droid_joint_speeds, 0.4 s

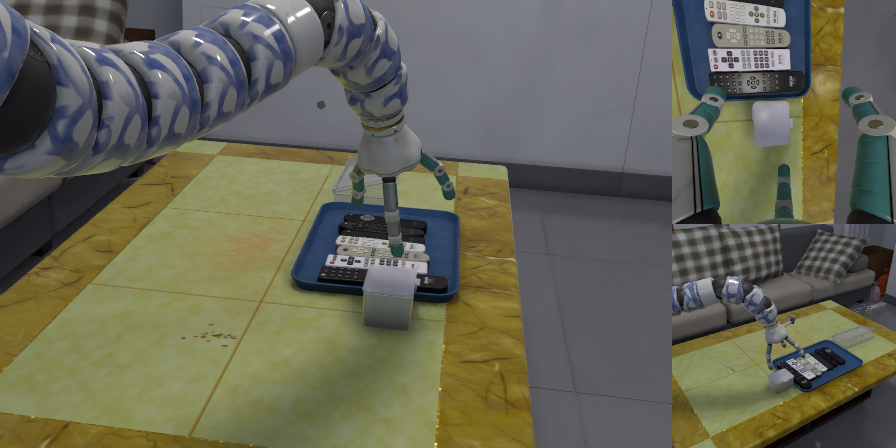R joints 67 17 -27 11 147 28 -90, 839 -605 159, 33 -18 -93, -49 -87 0, 140, tips 0 -78 147, 67 39 147, -67 39 147. Torso joints 350. Camera -333 -673 594, 92 13 -36, 15 -99 4

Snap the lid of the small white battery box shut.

[-0.01, -0.08, -0.09, 0.11, -0.27, 0.07, -0.21, 0.00, 0.000, -0.006, -0.002, 0.006, 0.002, -0.002, -0.005, 0.003, -0.001, 0.000]
